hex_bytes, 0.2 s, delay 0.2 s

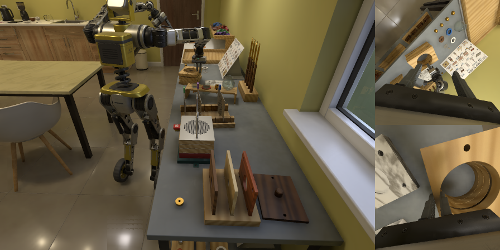R 93 562 1661, 0 100 0, -96 0 29, 13. L -160 269 1748, 55 82 18, 66 -55 51, 75. Base. Camera 653, 0 55 84, 100 0 0

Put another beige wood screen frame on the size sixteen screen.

8027FE5D6800800800FF380080080080080080050E800800800
